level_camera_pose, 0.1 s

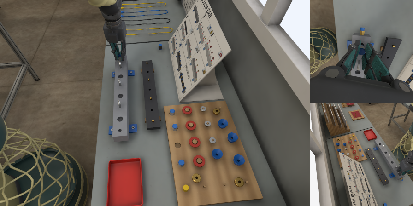R -172 577 719, 0 100 0, 100 0 -9, 15. Camera 668, -2 80 60, 100 3 0
R457644430500600500600500491015

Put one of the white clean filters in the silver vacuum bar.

R456644431500600500600500491000
